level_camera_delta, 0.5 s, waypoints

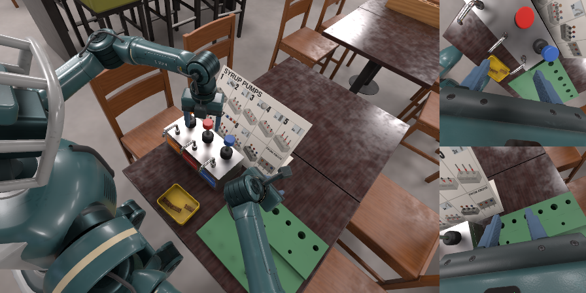R 202 608 289, 58 71 41, 58 0 -81, 44. L -12 559 466, 0 100 0, 99 0 -14, 80. Base. Camera 850, 6 82 57, 100 -7 0

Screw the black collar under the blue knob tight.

done
